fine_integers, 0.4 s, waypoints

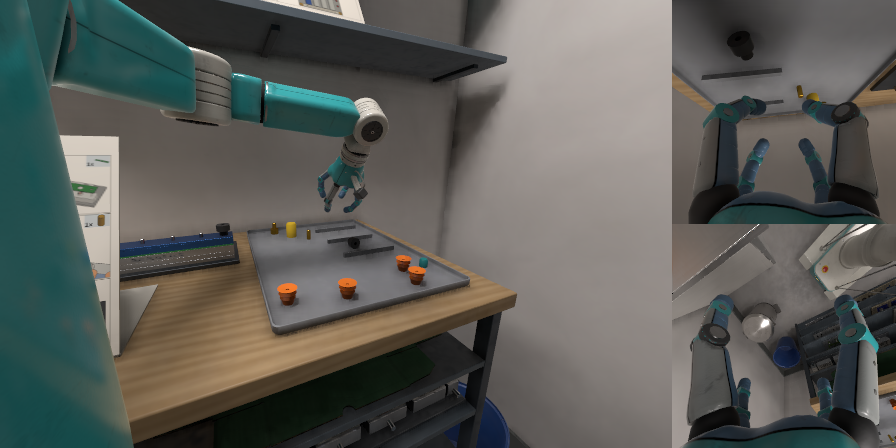R 448 -181 1044, 0 0 -100, 0 100 0, 126, tips 0 -73 123, 72 0 123, 0 72 123, -72 0 123. L 543 558 1008, 10 58 -81, -89 -31 -33, 56, tips 0 35 123, 34 0 123, 0 -34 123, -34 0 123. Base. Head 50 15. Camera 137 71 1118, 62 74 -26, 77 -64 0
44773,-18055,104396,-9,-31400,-7,12610,0,-7259,12320,7240,0,12327,0,7241,12326,-7239,0,12327,54301,55760,100774,-21385,13761,3184,5571,0,3471,12306,3428,0,12293,0,-3440,12291,-3439,0,12312,0,0,0,8715,2620

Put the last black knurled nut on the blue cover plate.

44770,-18045,104441,-7,-31381,-8,12610,0,-7253,12323,7235,0,12329,0,7235,12329,-7235,0,12329,57751,52693,96213,-21665,11208,2805,6128,0,3754,12305,3736,0,12291,0,-3748,12290,-3715,0,12311,3,0,0,8713,2619
